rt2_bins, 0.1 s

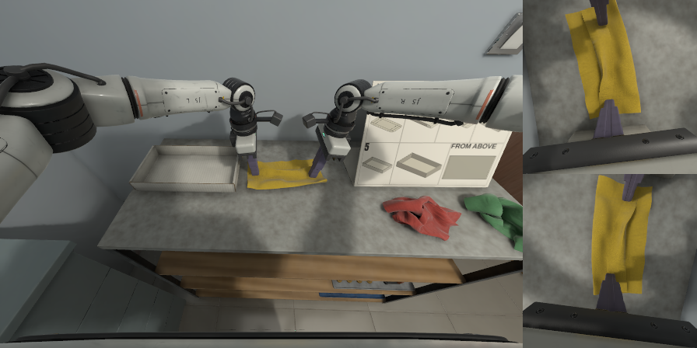R 541 -171 911, 0 13 -99, 100 1 0, 0. L 550 21 911, 1 -12 -99, -100 -1 -1, 0. Base. Head 0 49. Camera 148 0 1352, 66 0 -75, 0 -100 0

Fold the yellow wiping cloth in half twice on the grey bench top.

0 128 128 132 128 128 128 255 128 127 132 128 128 128 255 128 128 128 128 128
